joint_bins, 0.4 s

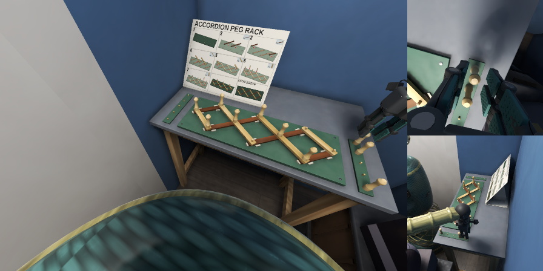R joints 136 54 49 111 114 80 43, 670 -305 63, 0 0 -100, 6 -100 0, 32. Torso joints 454. Base. Camera 117 36 435, 56 30 -77, 47 -88 0

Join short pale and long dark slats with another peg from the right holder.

121 129 123 132 120 118 130 72 128 128 128 128
